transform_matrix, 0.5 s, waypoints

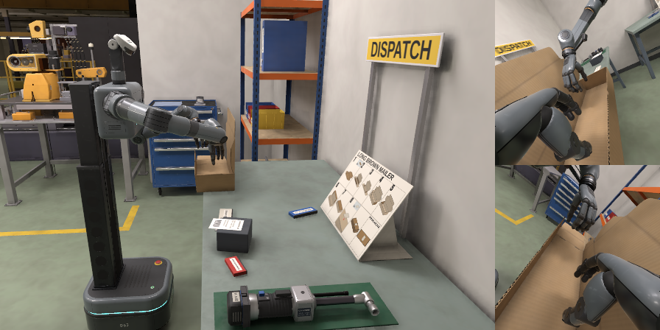R 505 -63 971, 4 1 -100, 18 98 1, 62, tips 17 10 124, 27 88 125, 6 89 125, -16 86 121. L 430 157 988, 11 -26 -96, -51 82 -28, 51, tips 17 -13 124, 27 -80 124, 6 -81 124, -16 -82 121. Base. Camera 497 -1813 1522, 10 94 -31, 100 -10 1
right matrix: -0.984 0.176 0.038 0.505 0.177 0.984 0.008 -0.063 -0.036 0.015 -0.999 0.971; gripper: 0.062; thumb: 0.017 0.010 0.124; index: 0.027 0.088 0.125; middle: 0.006 0.089 0.125; ring: -0.016 0.086 0.121
left matrix: -0.856 -0.506 0.111 0.430 -0.516 0.816 -0.261 0.157 0.042 -0.281 -0.959 0.988; gripper: 0.051; thumb: 0.017 -0.013 0.124; index: 0.027 -0.080 0.124; middle: 0.006 -0.081 0.124; ring: -0.016 -0.082 0.121
base: 0.000 0.000 0.000

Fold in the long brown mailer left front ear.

right matrix: -0.979 0.203 -0.003 0.516 0.203 0.979 -0.019 -0.023 -0.001 -0.019 -1.000 0.890; gripper: 0.057; index: 0.027 0.084 0.125; middle: 0.006 0.084 0.124; ring: -0.016 0.084 0.121
left matrix: -0.974 -0.217 0.067 0.336 -0.222 0.844 -0.488 0.253 0.050 -0.490 -0.870 0.964; gripper: 0.052; thumb: 0.017 -0.012 0.124
